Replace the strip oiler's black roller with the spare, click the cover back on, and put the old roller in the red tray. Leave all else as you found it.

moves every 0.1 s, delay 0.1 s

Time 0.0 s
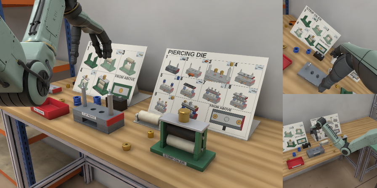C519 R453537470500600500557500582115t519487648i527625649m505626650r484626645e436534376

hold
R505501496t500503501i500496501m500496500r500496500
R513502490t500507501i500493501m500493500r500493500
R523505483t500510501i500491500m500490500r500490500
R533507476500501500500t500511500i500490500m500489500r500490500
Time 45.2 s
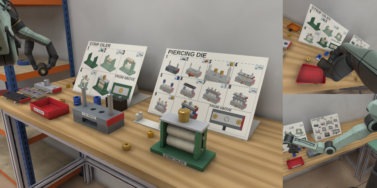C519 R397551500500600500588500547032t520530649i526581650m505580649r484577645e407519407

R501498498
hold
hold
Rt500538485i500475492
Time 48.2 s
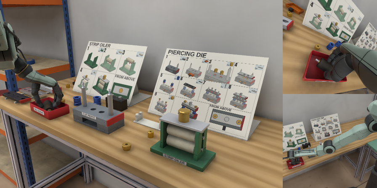C519 R396594502500600500589500546035t519528649i528583650m506582650r484579646e407516409

R500470499t500494500i500506500m500507500r500509500
R500458500t500493500i500508499m500510500r500511500
R501450500t501492500i499510499m500511500r500512500
R501449500t501491500i499510500m500511500r500511499
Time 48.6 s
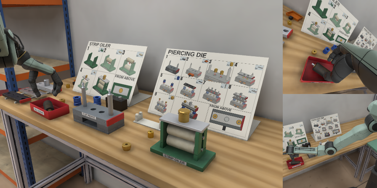C519 R396578502500600500589500546049t519522648i528589650m505590650r484589646e408520406

R500454500t500490500i500511500m500511500r500511499
R500464500t500492500i500507500
R500475501m500503500
R500487500
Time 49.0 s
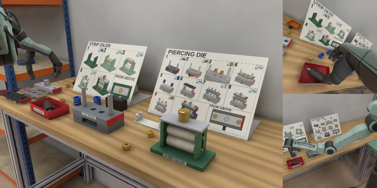C519 R396560502500600500589500546071t519511648i527601650m505603650r484601645e408519407

Rm500499500
R500500500
hold
hold
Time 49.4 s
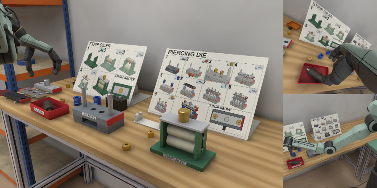C519 R396558502500600500589500546072t519510648i527601650m505602650r484602645e407518408

hold
hold
hold
hold
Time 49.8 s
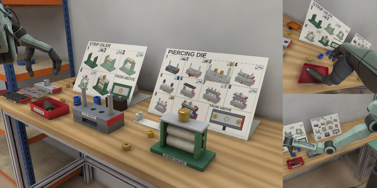C519 R396558502500600500589500546072t519510648i527601650m505602650r484602645e407518408

hold
hold
hold
hold
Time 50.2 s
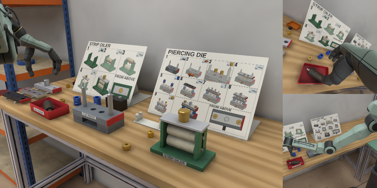C519 R396558502500600500589500546072t519510648i527601650m505602650r484602645e407518408

done
